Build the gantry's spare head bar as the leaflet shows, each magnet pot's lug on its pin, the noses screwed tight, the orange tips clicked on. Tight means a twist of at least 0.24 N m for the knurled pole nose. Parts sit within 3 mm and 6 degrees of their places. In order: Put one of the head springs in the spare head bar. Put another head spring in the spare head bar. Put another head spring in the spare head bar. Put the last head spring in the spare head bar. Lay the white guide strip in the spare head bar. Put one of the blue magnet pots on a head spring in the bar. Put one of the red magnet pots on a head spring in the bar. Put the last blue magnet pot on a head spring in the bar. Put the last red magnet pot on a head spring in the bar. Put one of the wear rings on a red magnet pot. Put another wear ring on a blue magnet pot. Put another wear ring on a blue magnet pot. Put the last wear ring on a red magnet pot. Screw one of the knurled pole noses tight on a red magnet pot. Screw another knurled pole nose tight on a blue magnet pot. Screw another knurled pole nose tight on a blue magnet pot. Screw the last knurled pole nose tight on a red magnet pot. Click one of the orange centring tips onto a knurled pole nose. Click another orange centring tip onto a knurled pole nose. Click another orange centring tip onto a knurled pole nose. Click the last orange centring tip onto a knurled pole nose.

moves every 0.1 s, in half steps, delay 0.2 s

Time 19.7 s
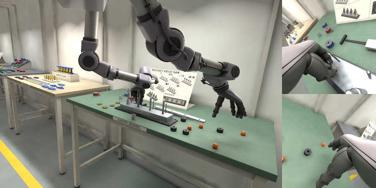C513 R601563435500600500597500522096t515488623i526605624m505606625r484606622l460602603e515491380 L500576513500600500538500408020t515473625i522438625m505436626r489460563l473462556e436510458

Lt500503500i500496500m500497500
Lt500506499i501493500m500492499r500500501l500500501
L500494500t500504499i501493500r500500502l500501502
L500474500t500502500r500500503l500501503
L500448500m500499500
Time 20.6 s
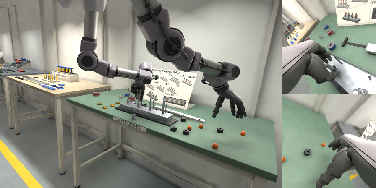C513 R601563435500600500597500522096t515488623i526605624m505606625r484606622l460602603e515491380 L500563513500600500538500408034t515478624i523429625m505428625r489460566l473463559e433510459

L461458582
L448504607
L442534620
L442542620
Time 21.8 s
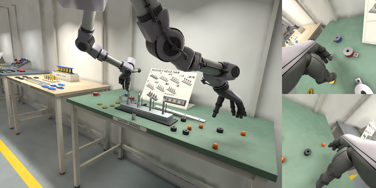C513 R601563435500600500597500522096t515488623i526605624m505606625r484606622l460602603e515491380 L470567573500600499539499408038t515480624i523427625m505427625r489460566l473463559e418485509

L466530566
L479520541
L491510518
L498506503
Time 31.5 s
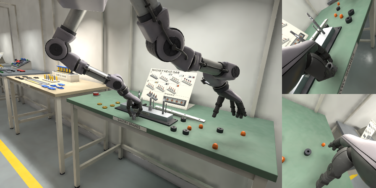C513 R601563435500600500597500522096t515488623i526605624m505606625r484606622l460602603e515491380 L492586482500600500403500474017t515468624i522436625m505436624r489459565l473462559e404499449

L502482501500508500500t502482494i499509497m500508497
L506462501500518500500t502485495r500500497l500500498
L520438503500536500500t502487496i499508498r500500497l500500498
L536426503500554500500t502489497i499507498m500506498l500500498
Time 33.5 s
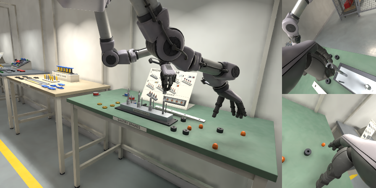C513 R601563435500600500597500522096t515488623i526605624m505606625r484606622l460602603e515491380 L535545485500600500474500597016t515468624i522437625m505437625r488457557l472460552e457505485

L500502500t500498499i500502499m500502499r500501501l500500501
L499508502i500502500m500501500r500501502l500501502
L497518501t500495499
L497530501t501492498i500504499m500503499
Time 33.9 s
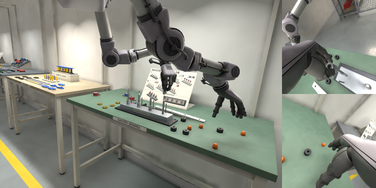C513 R601563435500600500597500522096t515488623i526605624m505606625r484606622l460602603e515491380 L535545485500600500474500597017t515470624i522437625m505437625r488458557l472460552e457505485

L498544499r500500499l500499499
L500566500501500498500t500494499
L502586501t500495499i500503499
L500596500
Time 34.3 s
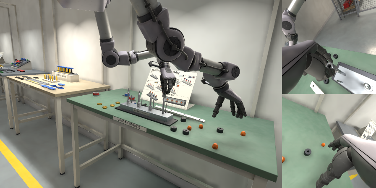C513 R601563435500600500597500522096t515488623i526605624m505606625r484606622l460602603e515491380 L535553485500600500474500597017t515469624i522437625m505437625r488458558l472460552e457506482

L500590500t501496499i500502500m500502499
L500570500t500499500i500501500m500501500
L500548500t500501500i500500499m500499500
L500522500i500499500
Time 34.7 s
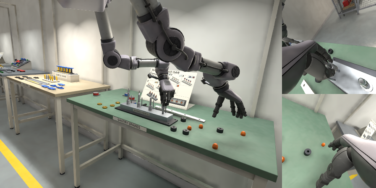C513 R601563435500600500597500522096t515488623i526605624m505606625r484606622l460602603e515491380 L535572485500600500474500597017t515469624i522437625m505437625r488458557l472460552e461506478

Lt500501500i500499500m500499500
Li500499500m500499500
Lt500503500i500497500m500497500
Lt500506500i501494500m500493500r500501503l500501502
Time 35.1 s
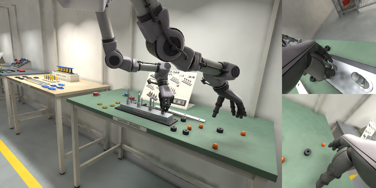C513 R601563435500600500597500522096t515488623i526605624m505606625r484606622l460602603e515491380 L535576485500600500474500597020t515471624i522435625m505436625r488458557l472460552e462506478

Lt500506500r500501505l500501504
L500492500r500501506l500501505
L500470500i500498500r500501505l500501504
L500442500r500501504l500501504
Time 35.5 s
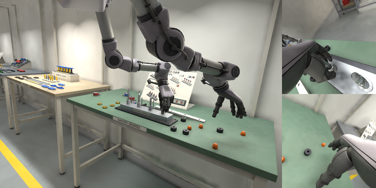C513 R601563435500600500597500522096t515488623i526605624m505606625r484606622l460602603e515491380 L535576485500600500474500597032t515477624i523430625m505429625r489459562l473461556e462506478

L499406502
L502386504500494500500
L507394507500476500500
L515428509498456499500t500503500i500498500m500497500
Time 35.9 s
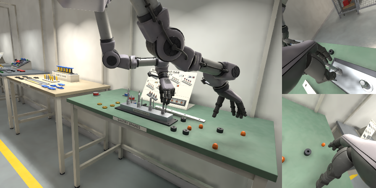C513 R601563435500600500597500522096t515488623i526605624m505606625r484606622l460602603e515491380 L535558485501600501473499596034t515477624i523428625m505429625r489460566l473462559e457506481

L528472515499440497500i500497500
L537506523502432497500t500503500
L542524524502428497500
L538532521502428497500
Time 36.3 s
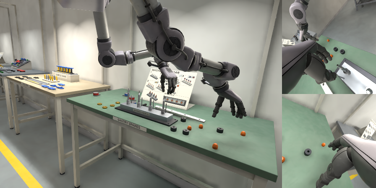C513 R601563435500600500597500522096t515488623i526605624m505606625r484606622l460602603e515491380 L541550489502600502438500579039t515480624i523426625m505426625r489460566l473462559e451506483

L537536523505426496500
L537538523505426496500
L537538520507428497500
L537540520506426499500
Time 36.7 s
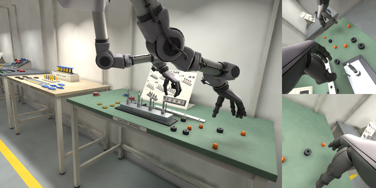C513 R601563435500600500597500522096t515488623i526605624m505606625r484606622l460602603e515491380 L548557494502600504408500539040t515481624i523426625m505426625r489460566l473462559e451508474

L537538520503428499500
L537538523503428499500
L537538523504428500500
L538538521503428499500
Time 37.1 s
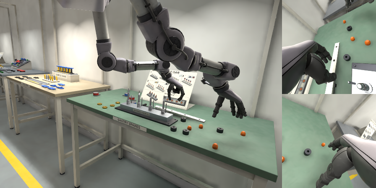C513 R601563435500600500598500522096t515488623i526605624m505606625r484606622l460602603e515491380 L555564498499600505401499488040t515481624i523426625m505426625r489460566l473462559e458510463

L538538521503428499500
L536538522503428499500
L535536519503432499500
L532530517503442499500
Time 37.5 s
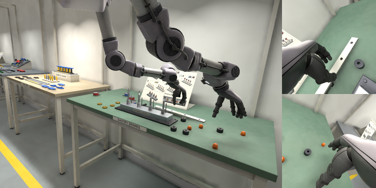C513 R601563435500600500597500522096t515488623i526605624m505606625r484606622l460602603e515491380 L563572503496600504419499441040t515481624i523426625m505426625r489460566l473462559e471507458

L523522512502458501500
L514514508502474501500
L505506503502486501500
L502502501
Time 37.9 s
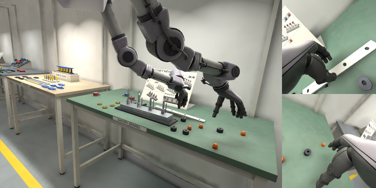C513 R601563435500600500598500522096t515488623i526605624m505606625r484606622l460602603e515491380 L568577506494600503442500419040t515481624i523426625m505426625r489460566l473462559e483503459

hold
hold
L497522501500502500500
L497542501
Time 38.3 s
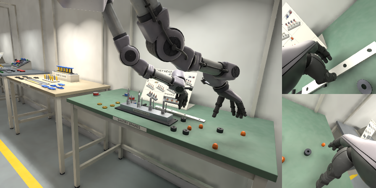C513 R601563435500600500597500522096t515488623i526605624m505606625r484606622l460602603e515491380 L568577506494600504444500417040t515481624i523426625m505426625r489460566l473462559e484502459

L497550501
L502542501t500498500i500501500m500501500
L500532500t500494500i500505500m500505500
L498520499i499508500
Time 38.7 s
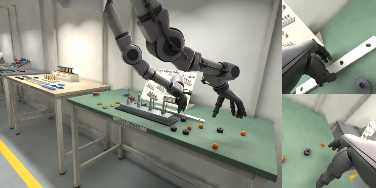C513 R601563435500600500597500522096t515488623i526605624m505606625r484606622l460602603e515491380 L568586506494600504443500418040t515480624i523426625m505426625r489460566l473462559e488500461

L499510497t500495500i500504500m500505500
L501504498t500501500i500505500m500505500
Lt500499500i500501500m500501500
Lt502485496i499507498m500505498r500500499l500500499
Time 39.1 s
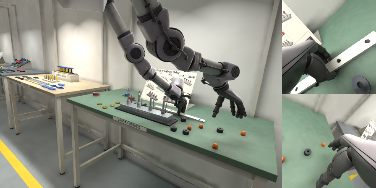C513 R601563435500600500597500522096t515488623i526605624m505606625r484606622l460602603e515491380 L568589506494600504443500418030t515476625i522431625m505431625r489460566l473462559e490499462

Lt503471490i499512496m500510495r500500497l500500497
Lt504463485i499517494m500515493
L500496500t504466487r500500497
L501474503t504466486i499518494m500516493r500500497l500500498
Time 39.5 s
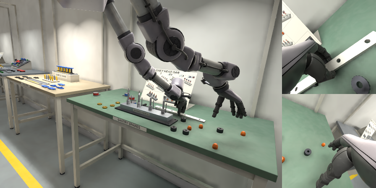C513 R601563435500600500597500522096t515488623i526605624m505606625r484606622l460602603e515491380 L567589506494600504443500418026t515473624i522432625m505432624r489460563l473462557e490499462

L499448502l500500498
L490418501t505467487i499517495m500516494r500500497l500500498
L478396498500502500500t505470489i499516496m500515495r500499497l500499498
L447392498t504471490i499515496m500514495l500499498
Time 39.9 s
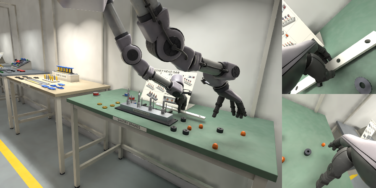C513 R601563435500600500597500522096t515488623i526605624m505606625r484606622l460602603e515491380 L567579506494600504443500418026t514473624i522433625m505432625r489460560l473462555e483503459

L412400497502502501500t504473491m500513495r500499498l500499498
L383414496502502501500t503476492i499513496m500512495r500499498l500499498
L371424495499504502500t503478493i499512496m500510496l500499498
L368430496t503479494i499511497r500499499
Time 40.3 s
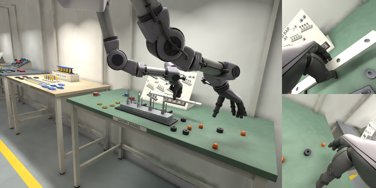C513 R601563435500600500597500522096t515488623i526605624m505606625r484606622l460602603e515491380 L551559505495600504442501419026t515474624i522432625m505432625r488459557l472461552e463509454

L367432498501502503500r500499499
L370446497501502503500t503477493i499512497m500511496
L377462497t503475492i499513497
L405488498499502502500t503473491i499514496m500512495
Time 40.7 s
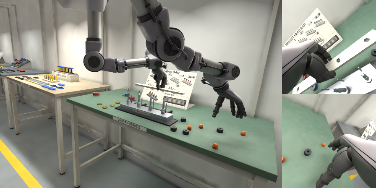C513 R601563435500600500597500522096t515488623i526605624m505606625r484606622l460602603e515491380 L525546504495600504440500420026t515474624i522432625m505432625r488457556l472460551e437510453

L444516498
L478524501t503474491
hold
hold
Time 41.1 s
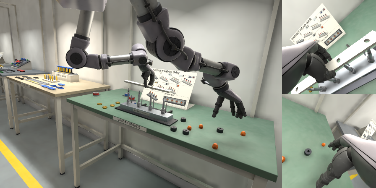C513 R601563435500600500597500522096t515488623i526605624m505606625r484606622l460602603e515491380 L511546503495600504439500421026t515474624i522432625m505432625r488457555l472460551e423507454

hold
L499510502499502497500
L501522503497502493500
L499530502496502495500
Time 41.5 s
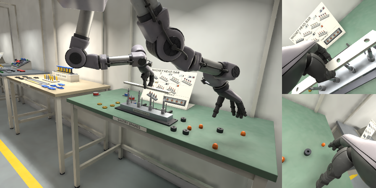C513 R601563435500600500597500522096t515488623i526605624m505606625r484606622l460602603e515491380 L511547504495600504439500421026t515474624i522432625m505432625r488457555l472460551e422507454

L500530500
L500536500
L500542500
L500550500
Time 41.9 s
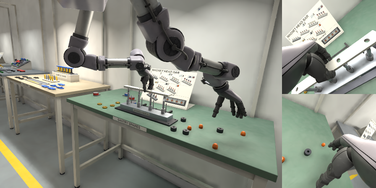C513 R601563435500600500597500522096t515488623i526605624m505606625r484606622l460602603e515491380 L511554504497600502438500421026t515474624i522432625m505432625r488457555l472460551e420507456

L500554500
L500556500
L500556500499500497500t502481494i499510497m500509497
L500548500t501493498i500504499m500503499
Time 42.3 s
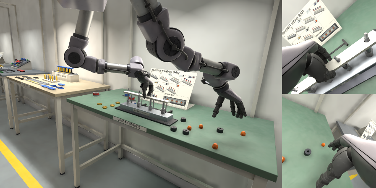C513 R601563435500600500597500522096t515488623i526605624m505606625r484606622l460602603e515491380 L511565504497600502438500421026t515474624i522432625m505432625r488457555l472460551e421507455

L500538500t500501500i500499500m500499500
L502522501
Li500499500m500499500
Lt501500500i500499500m500499500
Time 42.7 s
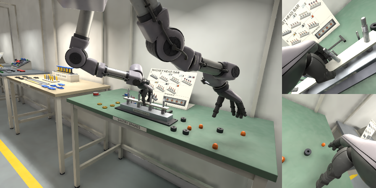C513 R601563435500600500597500522096t515488623i526605624m505606625r484606622l460602603e515491380 L511573504498600502438500421030t515476624i522431625m505431625r488457555l472460551e422507455

Lt500502500i500497500m500497500
Lt500505500i500495500m500495500r500501503l500501502
Lt500505500r500502506l500502505
Lt500503500r500502508l501502506
L498496499l500501505
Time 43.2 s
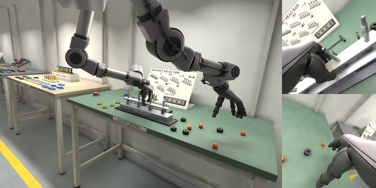C513 R601563435500600500597500522096t515488623i526605624m505606625r484606622l460602603e515491380 L511573504498600502438500421037t515479624i523427625m505427625r488458557l472461552e422507455

L498478499498500499500r500500504l500500504
L500454500498500496500
L501418503r500500502
L500394507498502499500
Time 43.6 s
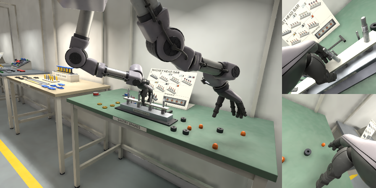C513 R601563435500600500597500522096t515488623i526605624m505606625r484606622l460602603e515491380 L511570504499600501438500421040t515481624i523426625m505426625r489460564l473462559e421507456

L502398532500516500500
L504426561500532500500t500501500i500498500m500498500
L507480591502544501500t500505500i501494500m500494500
L502532607499550502500t500508500i501491500m500491500
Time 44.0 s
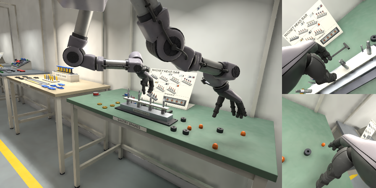C513 R601563435500600500597500522096t515488623i526605624m505606625r484606622l460602603e515491380 L511551508501600501433501426041t515481624i523426625m505426625r489460566l473462559e415504469

L483564612499552502500t500508500i501492500m500492500
L461570608498552499500
L443568596498550499500
L434566588501548498500
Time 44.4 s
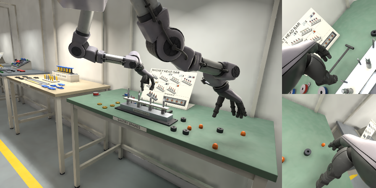C513 R601563435500600500597500522096t515488623i526605624m505606625r484606622l460602603e515491380 L510558529499600500411499454057t515489624i524417625m505417625r489460566l473462559e411489500

L434556572501542498500
L437548560501536498500
L445538546500530500500
L457530535500524500500
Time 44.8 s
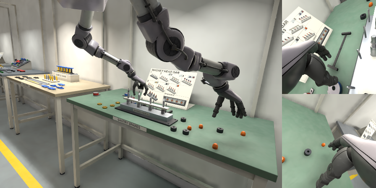C513 R601563435500600500597500522096t515488623i526605624m505606625r484606622l460602603e515491380 L497570545500600500401500485060t515490624i524416625m505416625r489460566l473462559e411479512

L473520521500516500500
L488510509
L494504501
hold
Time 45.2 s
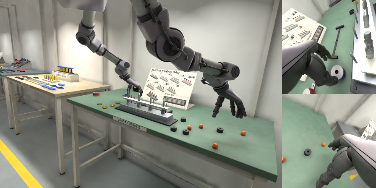C513 R601563435500600500597500522096t515488623i526605624m505606625r484606622l460602603e515491380 L489576552501600501400501500060t515490624i524416625m505416625r489460566l473462559e414476516

hold
L498526499t500496500i500503500m500503500
L498550499t500492500i499506500m500506500
L500558496t500489500i499509500m500509500
